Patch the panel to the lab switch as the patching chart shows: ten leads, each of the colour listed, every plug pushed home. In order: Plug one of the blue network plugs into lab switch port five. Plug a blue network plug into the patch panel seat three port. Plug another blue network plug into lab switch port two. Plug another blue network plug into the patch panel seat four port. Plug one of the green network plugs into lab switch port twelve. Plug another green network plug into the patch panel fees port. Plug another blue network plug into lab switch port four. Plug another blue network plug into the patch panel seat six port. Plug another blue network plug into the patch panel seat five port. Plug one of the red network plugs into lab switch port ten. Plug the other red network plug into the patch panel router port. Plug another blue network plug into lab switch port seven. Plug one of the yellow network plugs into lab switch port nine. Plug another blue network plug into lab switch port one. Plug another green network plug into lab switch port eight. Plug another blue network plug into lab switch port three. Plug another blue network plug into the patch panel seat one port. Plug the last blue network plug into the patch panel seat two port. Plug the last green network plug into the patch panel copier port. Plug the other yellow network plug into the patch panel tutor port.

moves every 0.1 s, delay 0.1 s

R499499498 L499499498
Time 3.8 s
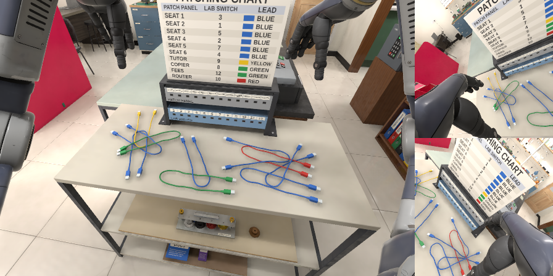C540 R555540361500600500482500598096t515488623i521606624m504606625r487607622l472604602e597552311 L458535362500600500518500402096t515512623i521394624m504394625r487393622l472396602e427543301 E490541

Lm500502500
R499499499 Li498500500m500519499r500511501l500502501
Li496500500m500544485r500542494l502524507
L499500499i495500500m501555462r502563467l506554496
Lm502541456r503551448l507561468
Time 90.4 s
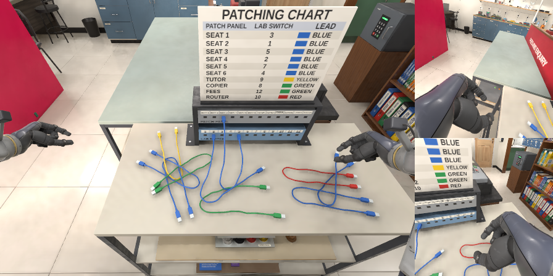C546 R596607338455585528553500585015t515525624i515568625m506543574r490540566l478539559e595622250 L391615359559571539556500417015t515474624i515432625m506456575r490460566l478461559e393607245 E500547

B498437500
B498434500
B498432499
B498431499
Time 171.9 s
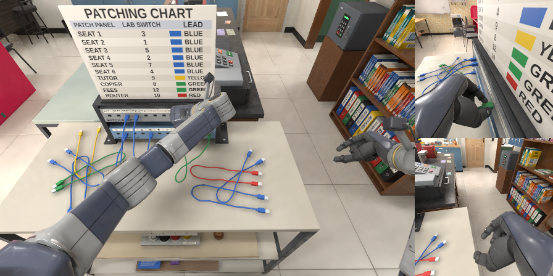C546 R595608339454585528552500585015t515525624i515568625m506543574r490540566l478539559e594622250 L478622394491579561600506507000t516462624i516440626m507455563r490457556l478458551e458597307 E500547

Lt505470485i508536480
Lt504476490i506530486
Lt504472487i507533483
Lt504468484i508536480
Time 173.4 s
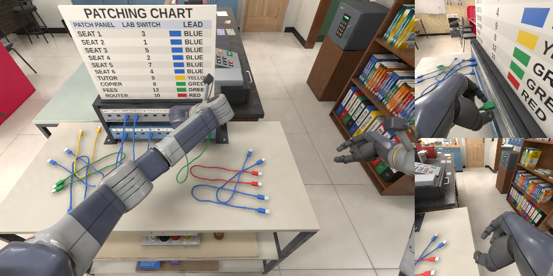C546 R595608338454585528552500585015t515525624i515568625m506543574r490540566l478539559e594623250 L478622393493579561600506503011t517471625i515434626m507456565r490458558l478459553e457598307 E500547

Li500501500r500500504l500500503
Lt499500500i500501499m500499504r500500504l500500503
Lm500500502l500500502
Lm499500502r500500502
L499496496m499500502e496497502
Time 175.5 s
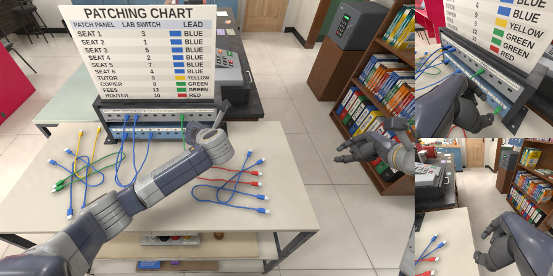C546 R595607338454585528552500585015t515525624i515568625m506543574r490540566l478539559e594622250 L501622376533571563589500454015t515474625i516432625m506456574r490460566l479461560e444612295 E500547

hold
hold
B499493500
B498480500
B497466501
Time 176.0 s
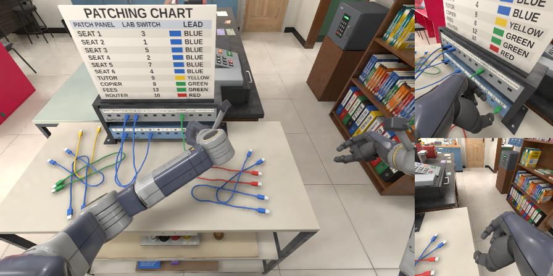C546 R595607338455585528552500585015t515525624i515568625m506543574r490540566l478539559e595622250 L502623376533571562589499454015t515474625i516432625m506456574r490460566l479461560e445612295 E500547

B496456500
L506499499 B495450500
B495448500
B495450501
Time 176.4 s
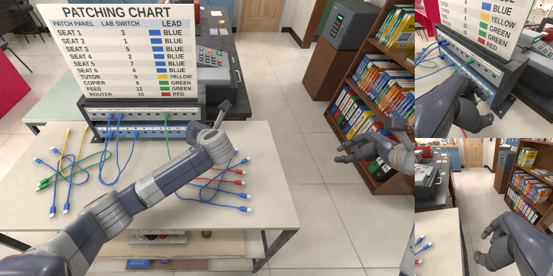C546 R595608338455585528553500585015t515525624i515568625m506543574r490540566l478539559e594622250 L501623376533571562589499454015t515474625i516432625m506456574r490460566l479461560e445612295 E500547

B496456501
B497466500
B498479500
B499492500
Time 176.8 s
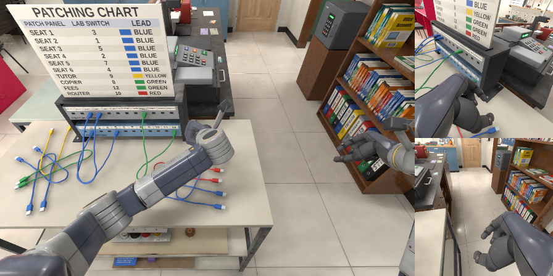C546 R594608338454584528552500585015t515525624i515568625m506543574r490540566l478539559e593622250 L500622376533571563589500454015t515474625i516432625m506456574r490460566l479461560e443612295 E500547

hold
hold
hold
hold
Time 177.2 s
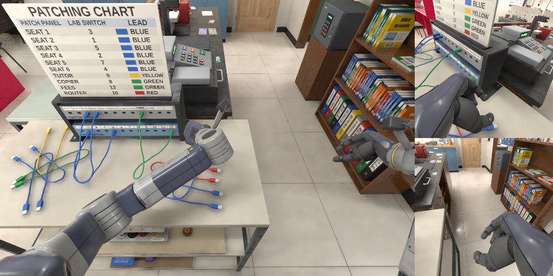C546 R595607338455585528552500585015t515525624i515568625m506543574r490540566l478539559e595622250 L501623376533571563589499454015t515474625i516432625m506456574r490460566l479461560e445612295 E500547

hold
hold
hold
hold
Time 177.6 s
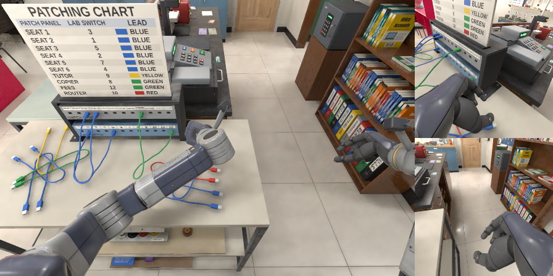C546 R595608338454584528552500585015t515525624i515568625m506543574r490540566l478539559e594622250 L501623376533571563589500454015t515474625i516432625m506456574r490460566l479461560e444612295 E500547

hold
L500506499
L500514499
L499525499
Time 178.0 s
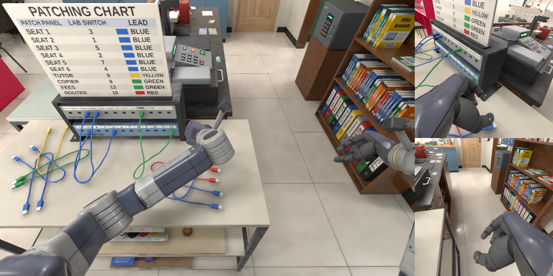C546 R595607338455585528552500585015t515525624i515568625m506543574r490540566l478539559e594622250 L501624376533571563589499454015t515474625i516432625m506456574r490460566l479461560e444613295 E500547

L498534499
L498541500e499509490
L498545501e500507491
L499543502e502506493
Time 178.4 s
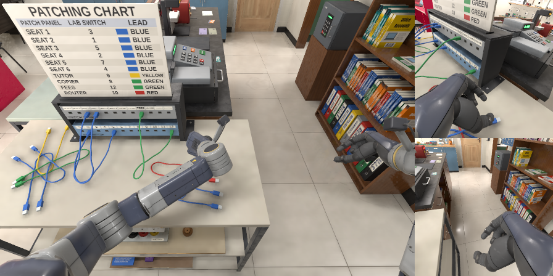C546 R595607338454585528553500585015t515525624i515568625m506543574r490540566l478539559e594622250 L501638377533571563589499454015t515474625i516432625m506456574r490460566l479461560e444616291 E500547

L501538502e505504496
L501528501
L500517500
L498508499500500500500
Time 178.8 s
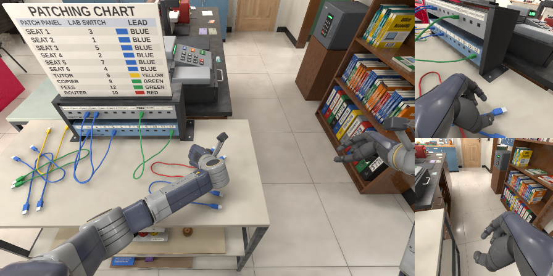C546 R595607338454585528552500585015t515525624i515568625m506543574r490540566l478539559e594622250 L502655378533571563589500454015t515474625i516432625m506456574r490460566l479461560e445619288 E500547

hold
hold
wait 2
L500499499
L500498499
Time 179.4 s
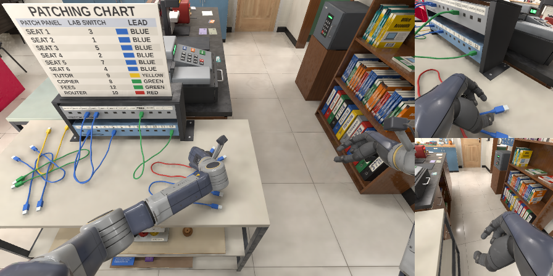C546 R595607338454585528552500585015t515525624i515568625m506543574r490540566l478539559e594622250 L501657378533571563589500454015t515474625i516432625m506456574r490460566l479461560e446619288 E500547

hold
hold
hold
L502501503
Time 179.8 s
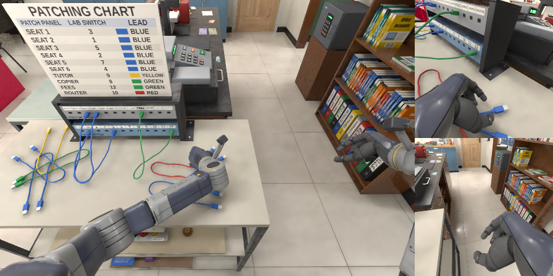C546 R595607338454585528552500585015t515525624i515568625m506543574r490540566l478539559e594622250 L501656378533571563589500454015t515474625i516432625m506456574r490460566l479461560e446619288 E500547

L505503508t500499500
L508507512500501500500
L509510515i500499500
L506511512500501500500t500495499i500504499m500500499l500500499
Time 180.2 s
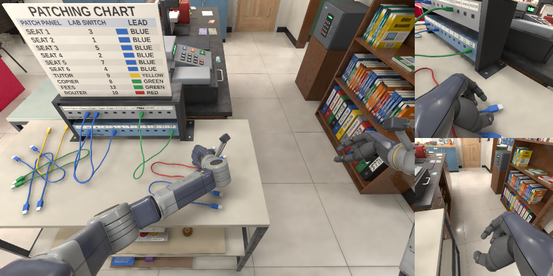C546 R595607338455585528553500585015t515525624i515568625m506543574r490540566l478539559e594622250 L504659382533571562588500453015t515474625i516432625m506456574r490460566l479461560e449617290 E500547

L503511507t500496500i500502500m500501500l500499500
L501509503t500495500i500503500
L500505501m500500501
L499503499t499496500i499503500
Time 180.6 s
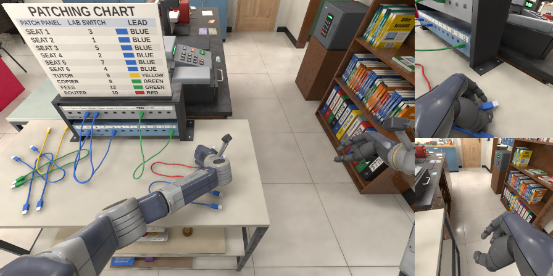C546 R595607338455585528552500585015t515525624i515568625m506543574r490540566l478539559e594622250 L506663386534571562588500453008t516469624i516435625m506457574r490460566l479460560e453615293 E500547

Lt499496500i500503500l500501500
Li500503500
L498503499500500500500t498496500i500504500
Lt498496500i500504500
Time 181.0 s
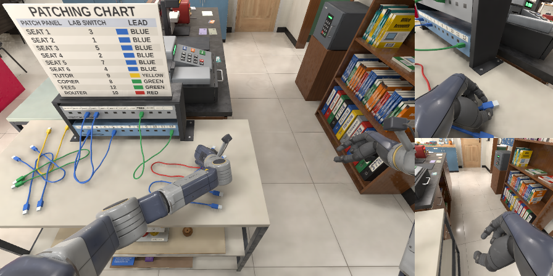C546 R595607338454585528552500585015t515525624i515568625m506543574r490540566l478539559e594622250 L506663386534571562588500453004t517466625i516437625m506457575r490460566l479461560e454615293 E500547

Lt498497500i500502500
L498501499t499488496i501511497m500500498r500500499l500500499
L498499499t501477491i504522492m500500497r500500497l501500497
L498496499t502470486i505529487m500500497
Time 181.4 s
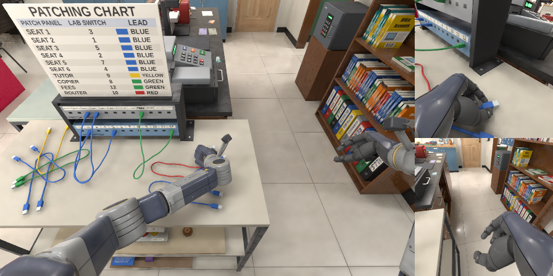C546 R595607338454585528552500585015t515525624i515568625m506543574r490540566l478539559e594622250 L506663386534571562588500453001t516463625i516439625m506456573r490460565l479461559e453615293 E500547

L499491498t502474489i504525489m500500497r500500497l501499497
L499488498t501483493i501517493m500500497r500500497l501500497
L499488498t501487495i502513495m500500497l500500498
Lm500500497r500500497l500500498
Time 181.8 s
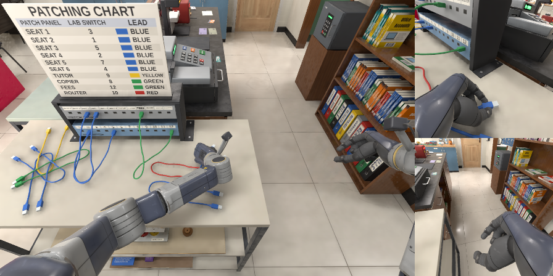C546 R595607338454585528552500585015t515525624i515568625m506543574r490540566l478539559e594622250 L506660386534571562588500453000t516463624i516439625m506456570r491460561l480461555e452615293 E500547

L499497499m500500497l500500498
Li501514496m500500497r500499497l500499498
hold
L498499499m500500497l500499499
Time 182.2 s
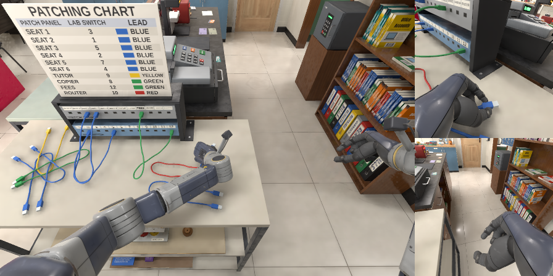C546 R595607338454585528552500585015t515525624i515568625m506543574r490540566l478539559e594622250 L506659385534571562588500453000t516463624i516439626m506456566r491460558l479460553e452615293 E500547

L495495499r499499499l500499499
L490490499e491499501
L480485498m500499499r499499499l500499499e481502497
L468481498e474506492
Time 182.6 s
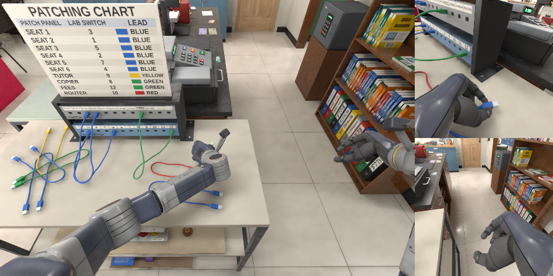C546 R595608338454585528552500585015t515525624i515568625m506543574r490540566l478539559e594623250 L503656385534571562588500453000t516463624i515439626m506456563r490459557l478459552e450615292 E500547

L460478497t501485495i503516494r500498499e470508487
L456475496500499500500t500487496i502514495e471507485
L457471496500498500500t501484494i503517493e475504487
L459468496500497501500t501480493i503519493e480502490
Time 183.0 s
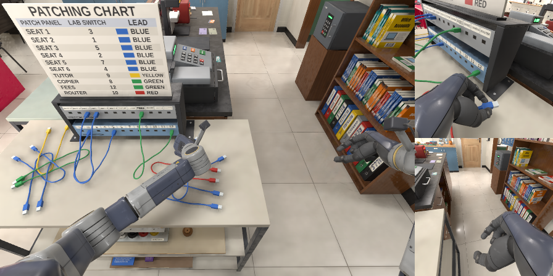C546 R595607338454585528552500585015t515525624i515568625m506543574r490540566l478539559e594622250 L486646384533571562589500454001t515463624i515440625m507455563r490457556l478458551e438618287 E500547

L461467496499496501500t502477491i504521492e483500494
L461468496499495500500t502474489i504524490e485498496
L460468496499493500500t503473488i505527488e486496498
L458470495498492500500t503475489i502525488e486495500
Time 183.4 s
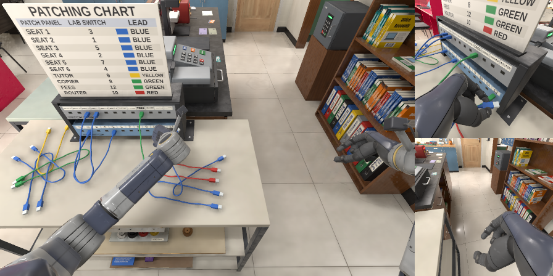C546 R595607338454585528552500585015t515525624i515568625m506543574r490540566l478539559e594623250 L468632383528572563591500459000t514462624i520440626m506455563r490457556l478458551e429619283 E500547

L457472495498492501500t505479492i500522491e487494501
L456474496498492501500t506480492i503520492e488493502
L456479497498491500500t504487495i501513495m500500499e488494501
L455487496498490500500t504487496e488496499
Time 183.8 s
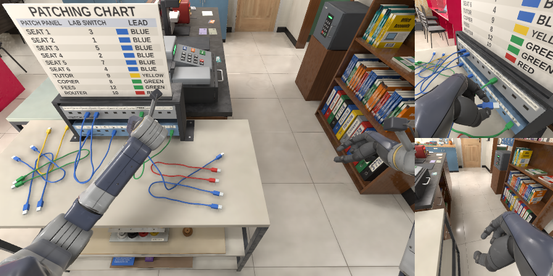C546 R595608338455585528552500585015t515525624i515568625m506543574r490540566l478539559e594622250 L449620381520574564596499471000t513462624i518440626m506455563r490457556l478458551e423616283 E500547

L452494496498490501500e488497495
L448498496498491500500e488498492
L447500496498491500500e488498492
L449501496498490500500e489498494
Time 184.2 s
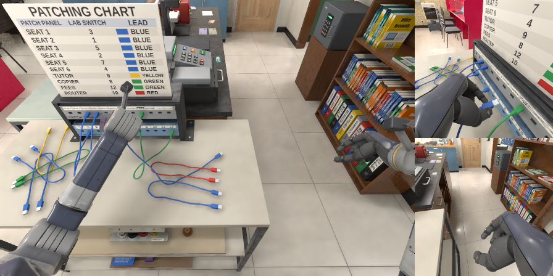C546 R595608338455585528552500585015t515525624i515568625m506543574r490540566l478539559e594622250 L427618379511576564599498485001t516463625i516440625m507455562r490457556l478458551e418615280 E500547

L453501497498491500500e490497496
L458504497498491500500e492497497
L469512499498493501500
L480521503499495501500
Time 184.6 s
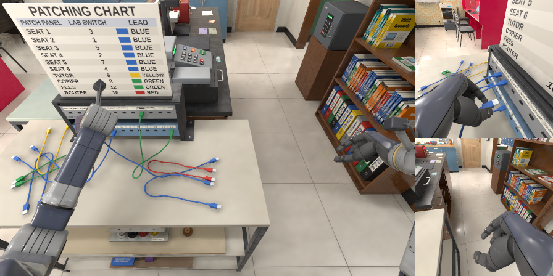C546 R595607338455585528552500585015t515525624i515568625m506543574r490540566l478539559e595622250 L407620378502578562600498499001t516463625i516440625m507455562r490457556l478458551e414614278 E500547

L490528506500496500500t500485495i502513496m500500501
L496531508500497500500
L495530509499497500500
L490526509t501484494i503515495e501498504
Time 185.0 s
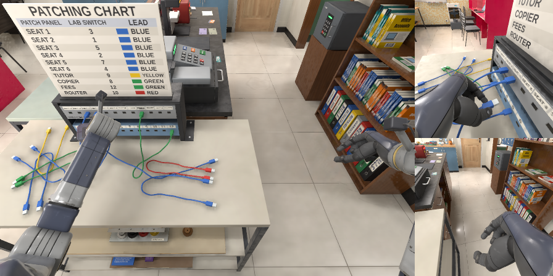C546 R595607338455585528552500585015t515525624i515568625m506543574r490540566l478539559e594622250 L403633382499579561600498504001t516463625i515439625m507455563r490457556l478458551e415616277 E500547

L485521511t501482493i503518494e497495505
L482519513t501479491i503521492
L486518516t502476490i504524490
L491517516t502474488i505526488
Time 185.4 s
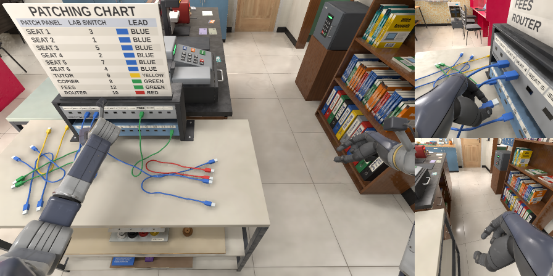C546 R595607338455585528552500585015t515525624i515568625m506543574r490540566l478539559e594622250 L397642388498579561600498505000t516462624i515439626m507455563r490457556l478458551e415614280 E500547

L496513513t502477490i505524490
L498508509t501479491i504522491
Lt500487495i502514495m500499499
hold
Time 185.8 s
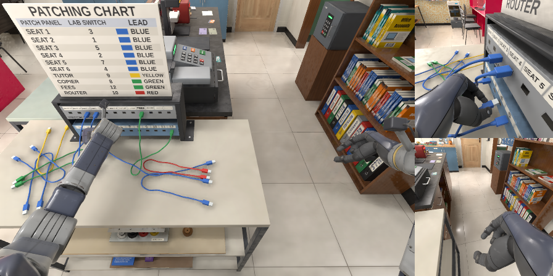C546 R595607338455585528552500585015t515525624i515568625m506543574r490540566l478539559e594622250 L395648393498579561600498505000t516462624i515439625m507455563r490457556l478458551e416611284 E500547

hold
Lm500500501
hold
hold
L500500500
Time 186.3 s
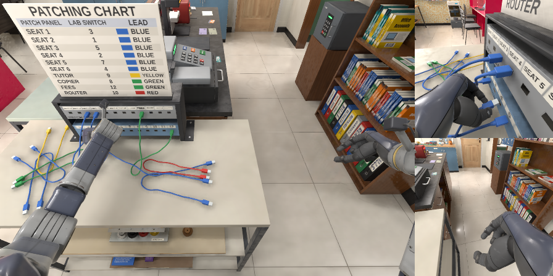C546 R595607338455585528552500585015t515525624i515568625m506543574r490540566l478539559e594622250 L395647393498579561600498505001t516463624i515440625m507455563r490457556l478458551e417611284 E500547

L500501500
hold
hold
hold
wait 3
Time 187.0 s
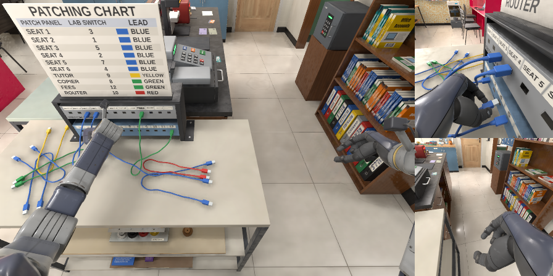C546 R595607338455585528552500585015t515525624i515568625m506543574r490540566l478539559e594622250 L395648393498579561600499505001t516463624i515440625m507455563r490457556l478458551e417611285 E500547

hold
hold
hold
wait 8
L500499498
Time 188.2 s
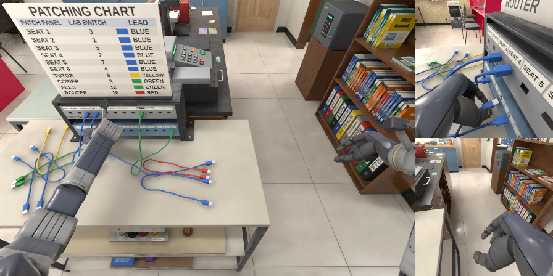C546 R595607338455585528552500585015t515525624i515568625m506543574r490540566l478539559e594622250 L395648393498579561600499505001t516463624i515440625m507455563r490457556l478458551e417611285 E500547

L500500497
L500501497498503502500
L500502499496506504500
L500501501
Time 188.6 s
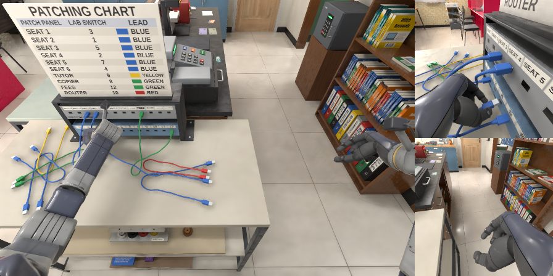C546 R595607338455585528552500585015t515525624i515568625m506543574r490540566l478539559e594622250 L395648392498581559600501502001t516463624i515440625m507455563r490457556l478458551e417612284 E500547

L499500502
L499499502
hold
hold
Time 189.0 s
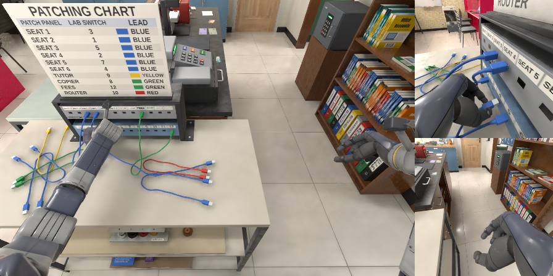C546 R595607338455585528552500585015t515525624i515568625m506543574r490540566l478539559e594622250 L395648393498581558600502500001t516463624i515440625m507455563r490457556l478458551e416611285 E500547

L500500499
hold
hold
hold
hold
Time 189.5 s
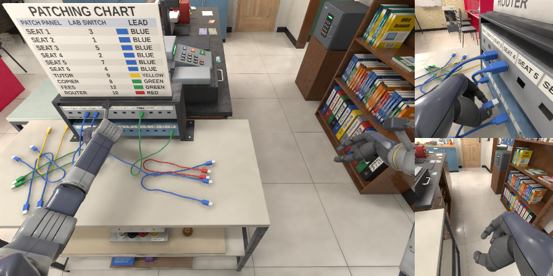C546 R595607338455585528552500585015t515525624i515568625m506543574r490540566l478539559e594622250 L395648393498581558600502500001t516463624i515440625m507455563r490457556l478458551e416611285 E500547

hold
hold
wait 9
L500501500
L500501501
